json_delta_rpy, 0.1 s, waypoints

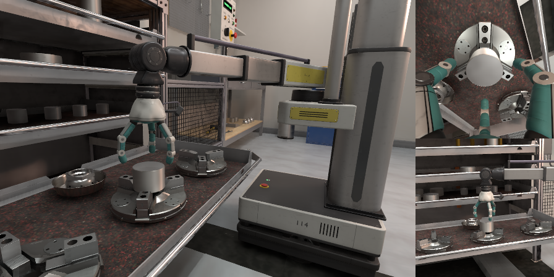R 382 738 147, 1 1 -100, -50 87 1, 113, tips 0 -64 146, 56 32 147, -56 32 146. Camera -20 1230 328, 41 -89 -21, -90 -43 3

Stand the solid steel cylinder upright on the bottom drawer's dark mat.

{"arm": {"position": {"x": -0.4, "y": -0.1, "z": -51.1}, "thumb": {"thumb_x": 0.0, "thumb_y": -0.2, "thumb_z": 0.0}, "index": {"index_x": 0.3, "index_y": 0.3, "index_z": 0.0}, "middle": {"middle_x": -0.3, "middle_y": 0.3, "middle_z": 0.0}}}
